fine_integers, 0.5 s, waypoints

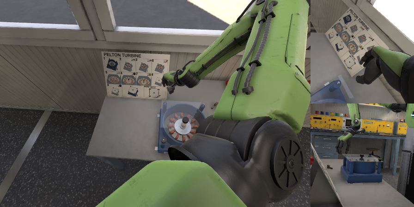R 431 -380 211, 6 -1 -100, 97 -22 6, 40, tips 15 19 124, 24 74 125, 6 74 125, -10 40 66. Base. Head -37 57. Camera 105 -43 778, 43 -33 -84, -61 -80 0
43114,-37956,21093,24205,19326,562,4001,1483,1919,12408,2398,7421,12510,606,7418,12538,-982,4036,6577,0,0,0,-6508,10005

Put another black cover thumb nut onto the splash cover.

39977,-48021,15868,24358,20451,607,4019,1467,1919,12410,2372,7440,12501,603,7447,12538,-984,4049,6524,-5,0,2,-6503,10004
